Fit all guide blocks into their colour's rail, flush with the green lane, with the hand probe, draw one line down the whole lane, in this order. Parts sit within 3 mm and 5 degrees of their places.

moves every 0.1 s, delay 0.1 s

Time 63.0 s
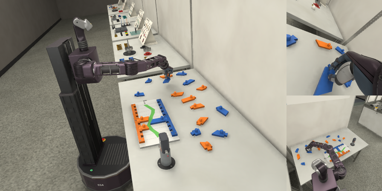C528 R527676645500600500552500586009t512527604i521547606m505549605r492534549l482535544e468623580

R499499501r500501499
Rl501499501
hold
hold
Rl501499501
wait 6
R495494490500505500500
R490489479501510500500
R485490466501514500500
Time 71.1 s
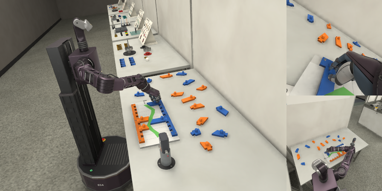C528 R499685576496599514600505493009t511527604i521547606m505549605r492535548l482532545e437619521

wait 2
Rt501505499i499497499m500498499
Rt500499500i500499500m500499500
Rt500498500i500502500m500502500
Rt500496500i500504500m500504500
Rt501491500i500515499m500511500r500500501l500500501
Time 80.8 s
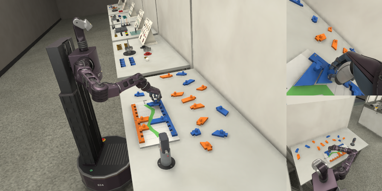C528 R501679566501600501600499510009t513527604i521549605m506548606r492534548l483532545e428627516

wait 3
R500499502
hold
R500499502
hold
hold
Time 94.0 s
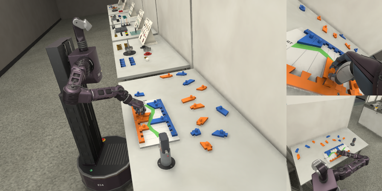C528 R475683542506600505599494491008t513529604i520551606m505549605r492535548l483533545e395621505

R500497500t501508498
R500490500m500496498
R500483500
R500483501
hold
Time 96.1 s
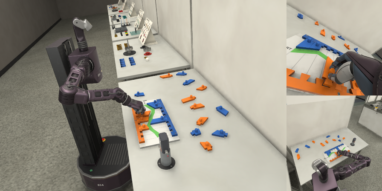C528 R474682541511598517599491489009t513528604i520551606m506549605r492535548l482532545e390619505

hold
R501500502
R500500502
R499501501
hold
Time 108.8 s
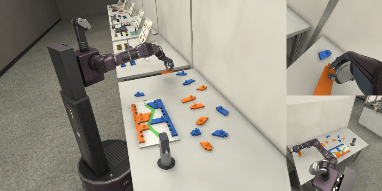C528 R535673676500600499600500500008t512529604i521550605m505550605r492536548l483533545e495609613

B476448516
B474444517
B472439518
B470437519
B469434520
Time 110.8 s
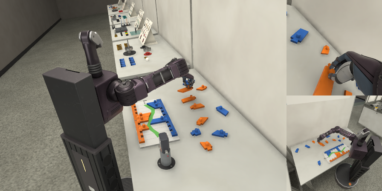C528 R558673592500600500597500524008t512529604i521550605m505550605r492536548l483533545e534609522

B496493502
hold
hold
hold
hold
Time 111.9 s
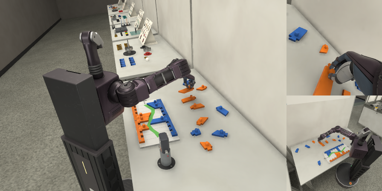C528 R558673590500600499596500527008t512529604i521550605m505550605r492536548l483533545e536609518

R479498493500481500500
R477499493500480500500
R476500493500480501500
R477499494500480501500e506495484
R478499493500479501500e505495486
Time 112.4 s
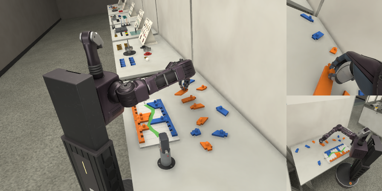C528 R548673586500600500583500556008t512529604i521550605m505550605r492536548l483533545e540607509

R478499493500479500500
R477500493500480501500
R477499494500480501500
R477499494499479501500
R478499493499480500500
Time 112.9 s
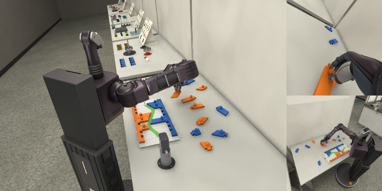C528 R538673583499600500560501580008t512529604i521550605m505550605r492536548l483533545e543606502

R477499493500480500500
R477499493500479500500e502496491
R477499493500479501500e501495493
R478500493500480501500e500495496
R478500493499480500500e500496497
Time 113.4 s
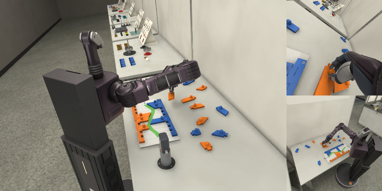C528 R527673580500600499527501596008t512529604i521550605m505550605r492536548l483533545e544604498

R477499493499480500500
R476499494500479501500
R477499494500479501500
R478499493499480500500
R477499493499480500500
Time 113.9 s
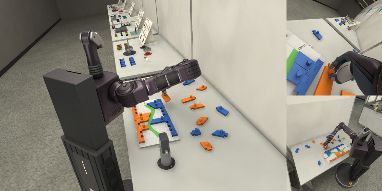C528 R515673576500600498488502599008t512529604i521550605m505550605r492536547l483533545e544603497

R477500494500480500500
R477500494500479500500e498497505
R477500493499479500500
R477499493499479500500
R477499493500480500500
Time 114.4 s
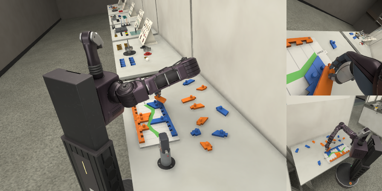C528 R504673572501600498454503589008t512529604i521550605m505550605r492536547l483533545e543601499

R477499493500480500500
R477500493500479500500
R477500494499479500500
R477500494499479500500
R477500493500480500500e497505511
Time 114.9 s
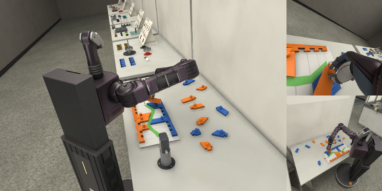C528 R494673569502600498428503569008t512529604i521550605m505550605r492536547l483533545e543605502

R477499493500480500500
R477499493500479500500
R477500494499479500500
R477500494499480500500
R477500493500480500500
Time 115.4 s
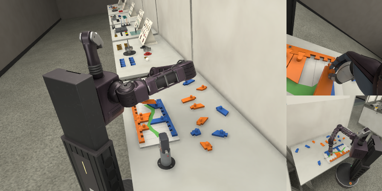C528 R482673565503600498406503535008t512529604i521550605m505550605r492536547l483533545e540608509

R478501493500480500500
R479504493500481499500e491504518
R485512496500487499500e493506514
R491519497499493500500e494510511
R496515499e499510506
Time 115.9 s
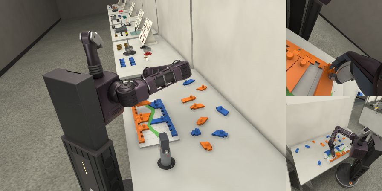C528 R473674562504600499400504505008t512529604i521550605m505550605r492536547l483533545e536612517

R498506500500499500500
hold
hold
hold
R500503500500501500500
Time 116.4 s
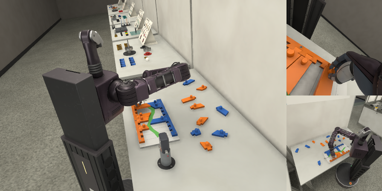C528 R472679562504600499400504501008t512529604i521550605m505550605r492536547l483533545e536614519

R500506500
R499507500
R499505500
R499505500
R499506500
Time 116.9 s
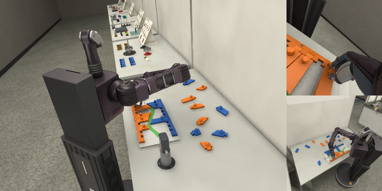C528 R472682562504600499400504502008t512529604i521550605m505550605r492536547l483533545e536616519

R499507500
R498507500
hold
R499501500
hold
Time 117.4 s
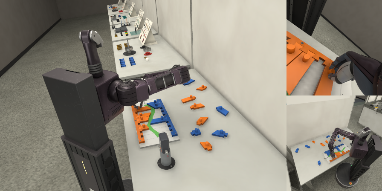C528 R472684562503600499400503502008t512529604i521550605m505549605r492536547l483533545e536618519

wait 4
R499501500
hold
hold
Rt501510497i499495498m500496498l500499501
Rt500503499i500498499m500498499l500499500
Rt500499500i500501500m500501500l500501500
Rt500497500i500503500m500503500l500501500
Rt500495500i500505500m500505500
Rt500490500i500511500m500511500r500500501l500500501
Rt501492500i499508500m500508501r500498505l500500503
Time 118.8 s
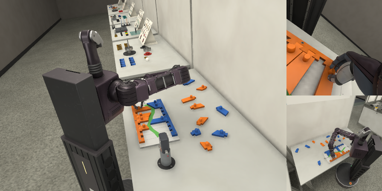C528 R472685562504600499400504502017t512524604i521554605m505554604r492536547l482533545e536618519

Ri499504500r500499504
Rl500500503
Rr500500502
Rm501500500
Rr500500502l501500501
R499497500r500500502
R502485498500501500500
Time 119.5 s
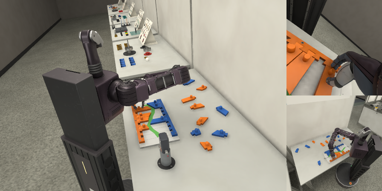C528 R472685562504600499400504502030t513518604i520561605m505561605r492534553l482533549e536618519

R509474494500503500500
R525476485500508500500r500499501e516482468
R540486477500512500500e521486452
R549494472500514500500r500500501
R551499471500515501500
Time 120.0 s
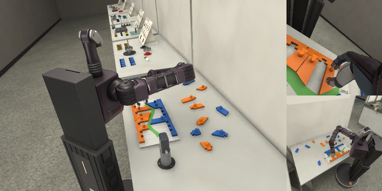C528 R481676557503600499401504512030t513518604i520561605m506561605r492534555l482533550e542612507

R551500471500515501500
R550500471500515500500
R550499471500515500500
R550500472500514500500
R551500472500514500500
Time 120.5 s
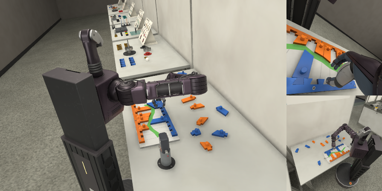C528 R508676542501600499407502537030t513518604i520561605m506561605r492534556l482533550e547614476

R550500472500515500500
R550500472500515500500
R551500471500515500500
R550500472500514499500
R550500472500514499500
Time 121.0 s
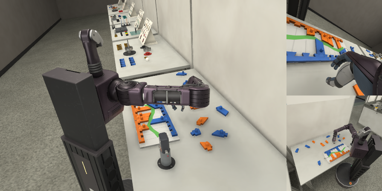C528 R532676530500600500419500558030t513518604i520561605m506561605r492534556l482533550e543615454

R549502472500514500500
R546506474500514500500
R533513481500510500500
R519517490499506499500
R508513497
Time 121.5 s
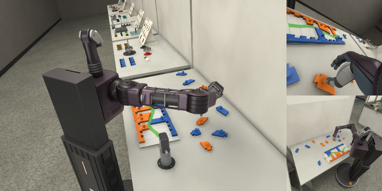C528 R558678515499600500436499577030t513518604i520561605m506561605r492534556l482533550e540616446

hold
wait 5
R499499501
hold
hold
hold
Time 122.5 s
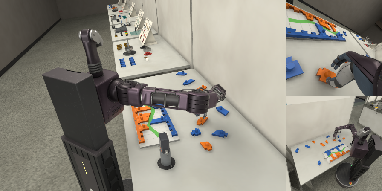C528 R560682514500600499438501578030t513518604i520561605m506561605r492534556l482533550e541617447

R499505500501500500500t500505500i500496500m500495500
R499510500
R499512500t500505500i500496500m500494500
R499511501t500504500i500496500m500494500
R499507501t500504500i500496500m500494500
Rt500504500i500496500m500494500
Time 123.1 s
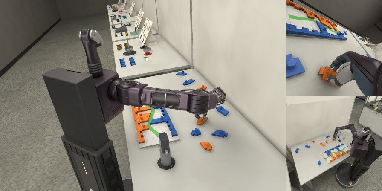C528 R560686514500600500438500578019t513523604i520556605m506554606r492534556l482533550e541618448

Rt500504500i500496500m500494500
Rt499500500i500496500m500499499
Ri500496500
Ri500495500
Rt500502500i500498500
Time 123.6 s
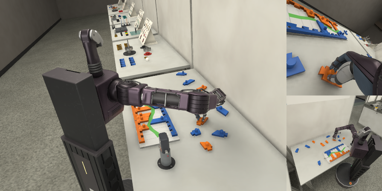C528 R560687514500600500438500578012t513525605i520550605m506550605r492534556l482533550e541618448

Rt501508498i499499499m499497499r500500499
Rt501513496i499497498m499495498r500500497l500500498
R499498500t502515495i498494497m499493497
R499488500t501509497i499495498m500495498r500500497l501500498
R499477500l501500498
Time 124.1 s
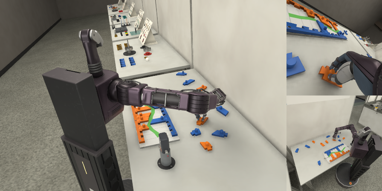C528 R560687514500600500438500578009t513527604i520549605m505549605r492534554l482533549e541618448

R499472501t500508498r500500498
R499474501r500500498l500500498
R499484501
R499494500i499496499r500500498l500500498
R499499500
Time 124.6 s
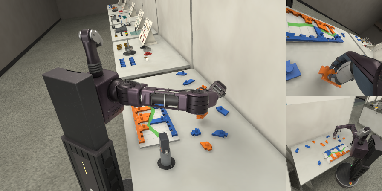C528 R560676514500600500438500578009t513527604i520549605m505549605r492534550l483533546e540616446

hold
Rr499501498l500501499
Rl501499501
hold
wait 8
R487493508500503500500
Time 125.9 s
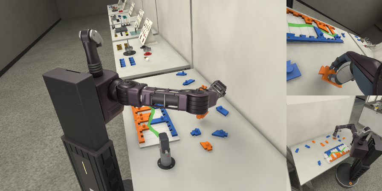C528 R560676514500600500438500578009t513527604i520549605m505549605r491534548l483532545e540616446

R474489517500506500500
R461490526500509500500
R453495531500511500500
R449498533501512500500
R448500533501512500500
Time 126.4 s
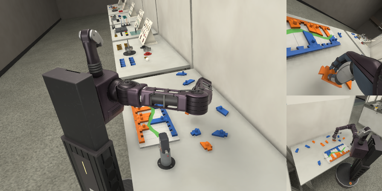C528 R547673523500600500447501585009t513527604i520549605m505549605r491534548l483532545e540616444

R448500534501511500500e509499518
R448500534501511500500e511499527
R448499534500512500500e513498533
R448499533500513500500
R449499534500512500500
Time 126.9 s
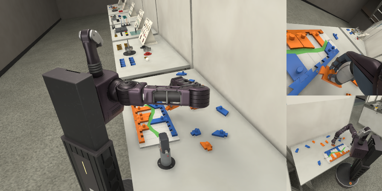C528 R518673541501600500467501594009t513527604i520549605m505549605r491534548l483532545e544615455

R449500534501512500500
R449500534501512500500
R448499534501513500500
R449499534501513500500
R449499533501512500500e480508578
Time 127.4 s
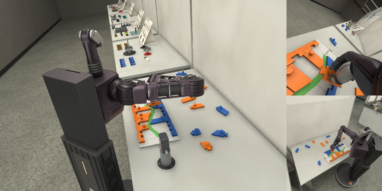C528 R492673558502600500488500599009t513527604i520549605m505549605r491534548l483532545e546621487

R450501532500512500500e474492578
R453504530500511500500e466481574
R466512521500508499500e470487553
R481518511e481495529
R494514503501501500500e492501510
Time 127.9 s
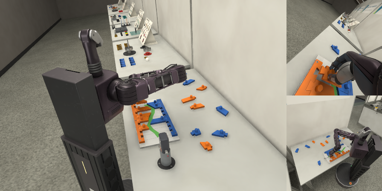C528 R471675571502600499505500600009t513527604i520549605m505549605r491534548l483532545e532618523

R498506500
hold
hold
hold
R500503500e499498501
R500506499e500497501
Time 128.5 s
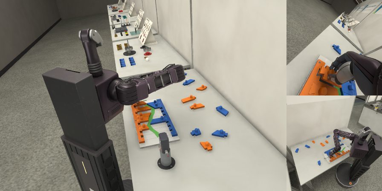C528 R470679572502600500505500600009t513527604i520549605m505549605r491534548l483532545e530619526

R500507499e497496503
R499505500e498495503
R499505500e498495503
R499506500e498496503
R499507500e496498504
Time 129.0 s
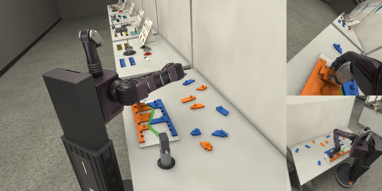C528 R470682572502600500505500600009t513527604i520549605m505549605r491534548l483532545e530617527

R499507500e498498503
R499504500e499498504
hold
hold
hold
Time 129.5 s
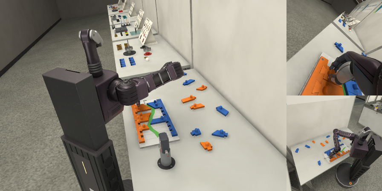C528 R470685572502600500505500600009t513527604i520549605m505549605r491534548l483532545e529616528

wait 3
R499500499
hold
hold
R499500500
hold
hold
Rt500504499i500498499m500498499l500500501
Rt500501500i500499500m500499500l500500501
Rt500498500i500502500m500502500l501500500
Rt500496500i500504500m500504500l501500500
Rt500490500i501511500m500511500r500500501l500500501
Rt500493500i500510500m500511500r500498503
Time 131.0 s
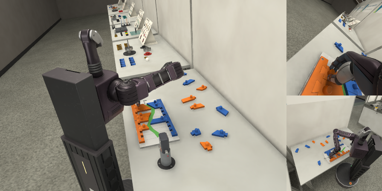C528 R470684571502600500505500600014t513525605i520551605m505551605r491534548l483532545e529616528

Rm500507500r500499505l500501503
Ri499502500m500502500r500500503
Rr500500502l500500502
Rr500500502
Rl500500501
Rr500500502
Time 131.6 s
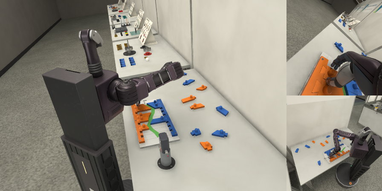C528 R470685571502600500505500600031t512518605i520561605m505561605r492533553l482532549e529616528

R501492500500501500500l501501501
R505478501500503500500
R516474502500508500500r500501501
R531481503499514500500e510475485
R542492504499518500500e510478483
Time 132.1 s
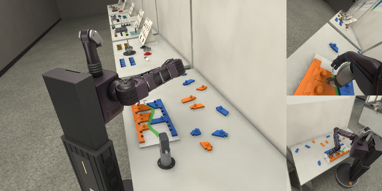C528 R475677572502600500513500599031t512518605i520561605m505561605r492534555l482533550e530611526

R547497505500520500500e511485481
R547499505500521500500e512495480
R546499505500521500500e510499482
R545500505500521500500e509500484
R546500505500521500500
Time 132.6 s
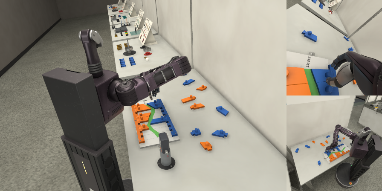C528 R498676575501600499546500589031t512518605i520561605m505561605r492534556l482533550e536605517

R546500505500520500500
R546500505500520499500
R546499505501521499500
R545499505501520499500e502499495
R545499505500520500500
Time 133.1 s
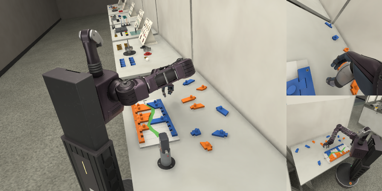C528 R520676578500600499572500569031t512518605i520561605m505561605r492534556l482533550e540606510

R545499505500520500500
R546499505500521500500
R545500505501520499500
R545501505501520499500
R544503505501520499500
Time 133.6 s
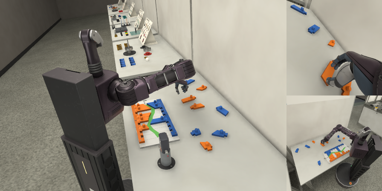C528 R544676580499600499592501539031t512518605i520561605m505561605r492534556l482533550e540607510

R537508504500517499500
R524515503500511499500e495511511
R512516501500506499500e496509508
hold
R500502500
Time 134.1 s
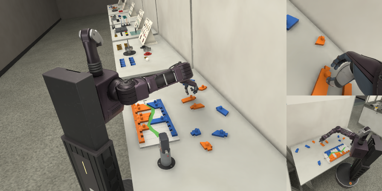C528 R560681583499600500599501515031t512518605i520561605m505561605r492534556l482533550e538612515

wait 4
R498499500
hold
R498498500
hold
hold
